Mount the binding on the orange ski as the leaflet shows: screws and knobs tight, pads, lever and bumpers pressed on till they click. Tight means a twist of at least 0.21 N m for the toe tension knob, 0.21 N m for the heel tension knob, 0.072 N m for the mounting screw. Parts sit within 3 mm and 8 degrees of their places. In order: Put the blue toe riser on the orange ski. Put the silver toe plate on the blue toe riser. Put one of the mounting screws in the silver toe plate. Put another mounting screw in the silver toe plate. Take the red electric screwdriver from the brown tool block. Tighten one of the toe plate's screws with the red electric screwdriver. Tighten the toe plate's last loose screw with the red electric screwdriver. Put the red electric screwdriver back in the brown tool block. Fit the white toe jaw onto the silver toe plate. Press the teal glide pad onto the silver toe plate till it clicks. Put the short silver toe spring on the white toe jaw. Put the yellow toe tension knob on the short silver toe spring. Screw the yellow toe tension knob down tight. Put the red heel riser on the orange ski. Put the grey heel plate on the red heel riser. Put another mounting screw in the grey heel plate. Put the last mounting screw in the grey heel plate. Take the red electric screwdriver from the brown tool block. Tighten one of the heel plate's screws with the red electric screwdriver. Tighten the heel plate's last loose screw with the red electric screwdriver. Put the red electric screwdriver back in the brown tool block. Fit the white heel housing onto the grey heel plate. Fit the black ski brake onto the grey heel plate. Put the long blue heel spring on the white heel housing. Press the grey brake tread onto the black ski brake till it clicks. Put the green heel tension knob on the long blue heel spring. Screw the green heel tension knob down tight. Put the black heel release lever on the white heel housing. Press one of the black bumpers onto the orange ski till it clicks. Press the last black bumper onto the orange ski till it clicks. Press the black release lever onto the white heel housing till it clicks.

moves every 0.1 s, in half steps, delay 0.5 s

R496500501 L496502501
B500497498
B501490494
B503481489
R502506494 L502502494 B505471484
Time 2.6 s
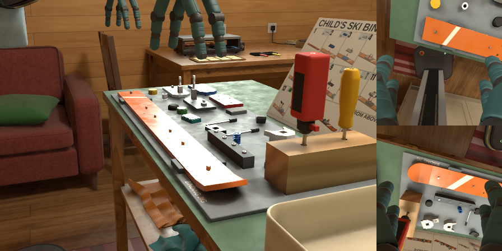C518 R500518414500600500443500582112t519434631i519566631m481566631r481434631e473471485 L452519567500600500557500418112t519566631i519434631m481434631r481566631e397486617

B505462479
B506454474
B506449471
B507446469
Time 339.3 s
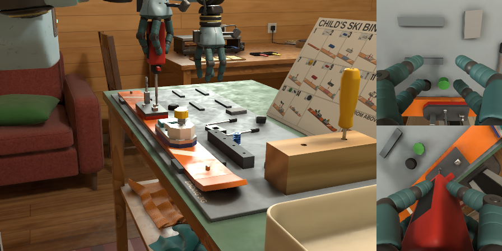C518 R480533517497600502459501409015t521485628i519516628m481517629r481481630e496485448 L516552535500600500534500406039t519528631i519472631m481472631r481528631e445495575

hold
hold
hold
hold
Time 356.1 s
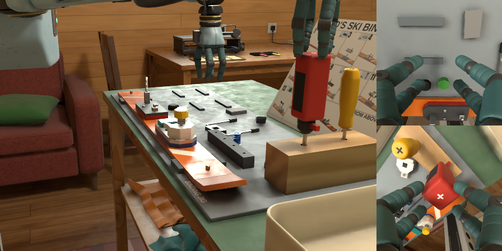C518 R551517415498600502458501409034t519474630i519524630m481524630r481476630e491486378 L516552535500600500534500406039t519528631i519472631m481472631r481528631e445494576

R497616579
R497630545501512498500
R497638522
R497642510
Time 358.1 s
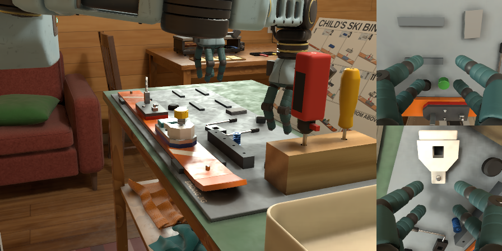C518 R552562450500600500430500428038t519473631i519527631m481527631r481473631e501500397 L516553535500600500534500406039t519528631i519472631m481472631r481528631e445494576

R495526503
hold
hold
Rt500505500i500495500m500495500r500505500
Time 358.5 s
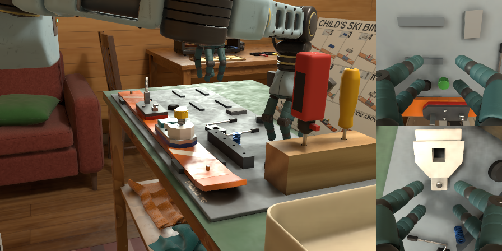C518 R552569450500600500430499429038t519473631i519527631m481527631r481473631e501502398 L516553535500600500534500406039t519528631i519472631m481472631r481528631e445494576

hold
R497502503t500505500i500495500m500495500r500505500
Rt500505500i500495500m500495500r500505500
Rt500505500i500495500m500495500r500505500
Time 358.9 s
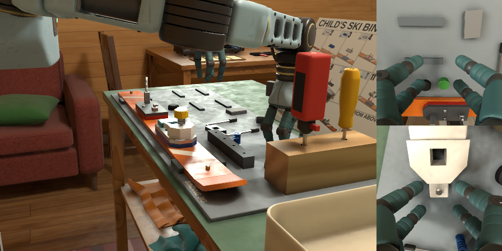C518 R552573450500600500430500429038t519473631i519527631m481527631r481473631e501504398 L516553535500600500534500406039t519528631i519472631m481472631r481528631e445494576

Rt500505500i500495500m500495500r500505500
R498500501t500505500i500495500m500495500r500505500
Rt499500500i500501500m500495500r500505500
Ri500501500m500495500r500505500
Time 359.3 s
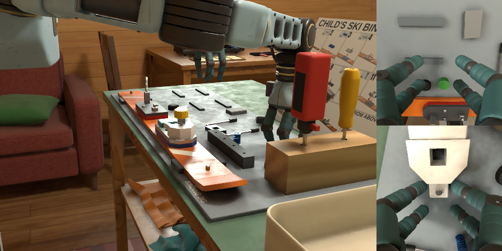C518 R552573450500600500430500429029t519478631i519522631m481522631r481478631e501504398 L516553535500600500534500406039t519528631i519472631m481472631r481528631e445494576

Rt500499499m500495500r500505500
Ri500499500m500495500r500505500
Rm500495500r500505500
Rm500495500r500505500
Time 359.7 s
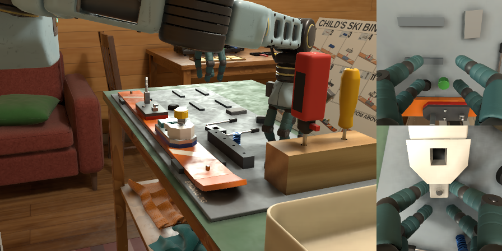C518 R552573450500600500430500429021t519482632i519519631m481517631r481483631e501504398 L516553535500600500534500406039t519528631i519472631m481472631r481528631e445494576

Rm500495500r500505500
Rm500495500r500505500
Rt500506498i500489496m500491496r500508496
Rt500518493i500472487m500475484r500524485
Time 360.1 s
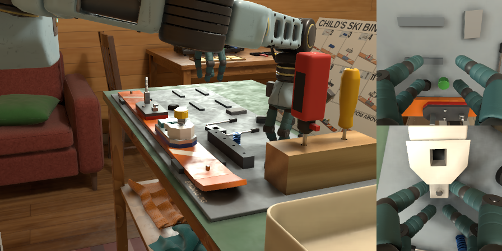C518 R552573450500600500430500429023t519480631i519520631m481511631r481489631e501504398 L516553535500600500534500406039t519528631i519472631m481472631r481528631e445494576

Rt500528486i500459473m500463469r500536470
Rt500529484i500457470m500462466r500538467
Rt500529484m500462466r500538467
hold
hold
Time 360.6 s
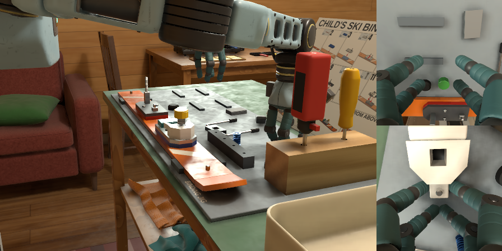C518 R552573450500600500430500429022t519481631i519519631m481506632r481493631e501504398 L516553535500600500534500406039t519528631i519472631m481472631r481528631e445494576

R493500510500506500500i500457469
R486500519500510500500
R479500527500516500500
R476500532500520500500
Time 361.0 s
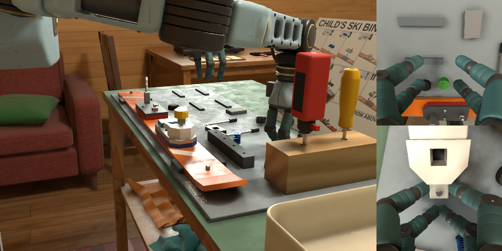C518 R552573450500600500430500429017t519483630i519516631m481504630r481495630e501504398 L516553535500600500534500406039t519528631i519472631m481472631r481528631e445494576

R473500534500522500500
R472500536500522500500
R475500534500522500500
R478502531500520500500
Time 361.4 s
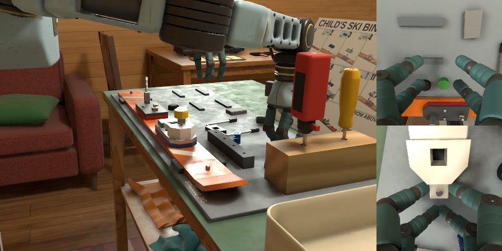C518 R551573451500600500427500431017t519483630i519516631m481504630r481495630e501504399 L516553535500600500534500406039t519528631i519472631m481472631r481528631e445494576

R483502522
hold
hold
hold
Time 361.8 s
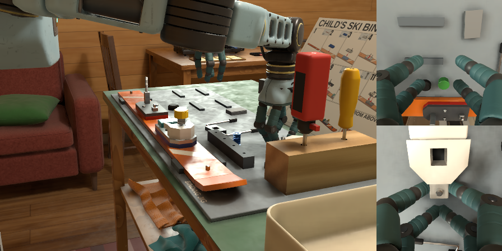C518 R548573456500600500420500440017t519483630i519516631m481504630r481495630e501504400 L516553535500600500534500406039t519528631i519472631m481472631r481528631e445494576

hold
Rt500522490i500465480m500469477r500531478
Rt500508497i500487495m500488494r500512494
Rt500499500i500501500m500501500r500499500
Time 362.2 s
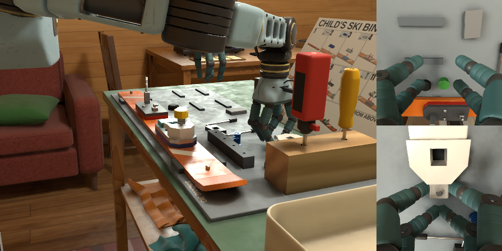C518 R546573459500600500416500446017t519483630i519516631m481504630r481495630e501505402 L516553535500600500534500406039t519528631i519472631m481472631r481528631e445494575

Rt500497500i500503500m500503500r500497500
Rt500495500i500505500m500505500r500495500
Rt500489501i500509500m500517500r500484500
Rr500484501
Rt500496501i500503500m500514500
Rt500502500m500507500r500493500
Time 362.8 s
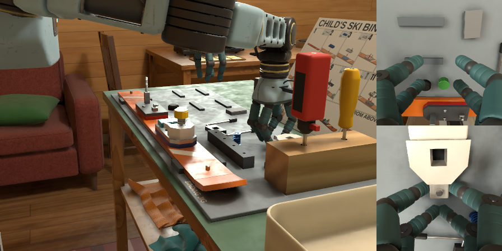C518 R546573460500600500416500446022t519481630i519519631m481507631r481493630e501505402 L516553535500600500534500406039t519528631i519472631m481472631r481528631e445494576

hold
Rr500498500
Rm500501500
hold
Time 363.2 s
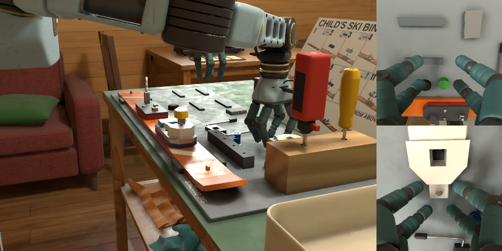C518 R546573459500600500416500446039t519471631i519526631m481521631r481479631e501505402 L516553535500600500534500406039t519528631i519472631m481472631r481528631e445494576

hold
R498496501
R498476501
R501450496t500494500i500506500m500507500r500493500
R517430472t500485500i500515500m500515500r500484500
R535422448r500485500
R541436435
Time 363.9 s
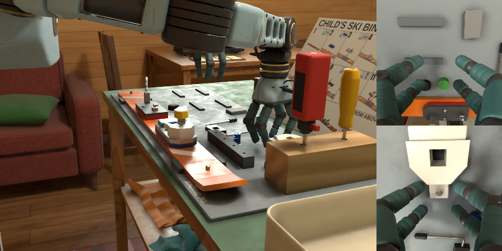C518 R546573459500600500416500446035t519475631i519525631m481525631r481475631e501505402 L516553535500600500534500406039t519528631i519472631m481472631r481528631e445494575

R540454439
R525474458
hold
hold
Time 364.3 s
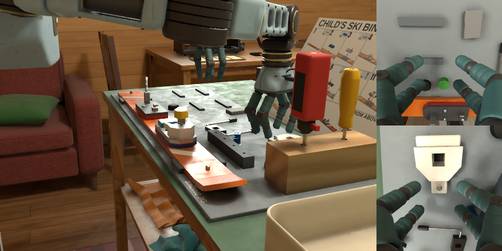C518 R547565457500600500416500446051t519466631i519533631m481533631r481467631e502502401 L516553535500600500534500406039t519528631i519472631m481472631r481528631e445494575

hold
hold
hold
hold
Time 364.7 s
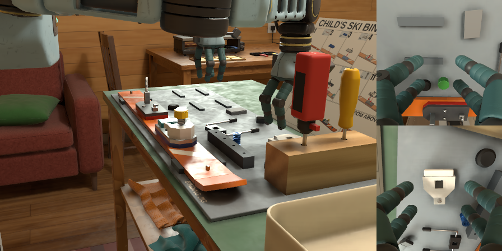C518 R553558448500600500416500446064t519460631i519540631m481539631r481460631e501499396 L516552535500600500534500406039t519528631i519472631m481472631r481528631e445494575

R497518503
R497534503500498500500
R497548503
R497554503
R497550503
R495542503
